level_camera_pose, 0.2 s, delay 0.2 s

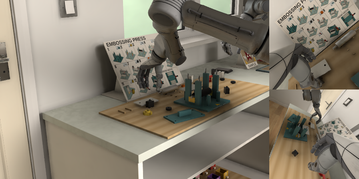R 465 324 1651, 0 100 0, -97 0 -25, 30, tips 15 27 134, 25 74 135, 7 74 135, -11 75 131. L 62 429 1458, 0 100 0, 62 0 -78, 69, tips 12 -8 134, 25 -94 136, 7 -93 136, -12 -94 131. Base. Camera 1281, -1 29 96, 100 3 0
R616581663500600500403500475030t500500500i500500500m500500500r500500500 L515607614500600500562500422069t500500500i500500500m500500500r500500500 B500500500

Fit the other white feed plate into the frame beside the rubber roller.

Rm500501500 L513612615500600500562500421069t500499500i499500500
